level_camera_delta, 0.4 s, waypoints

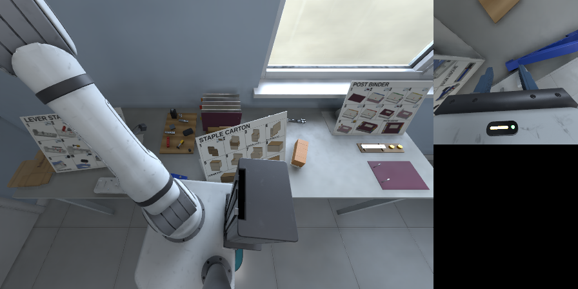R -351 669 349, 2 100 3, 84 0 -55, 50. Base. Head -85 58. Camera 793, 0 85 53, 100 0 0

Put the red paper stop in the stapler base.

R527505546498470500493 B500500500 E504501
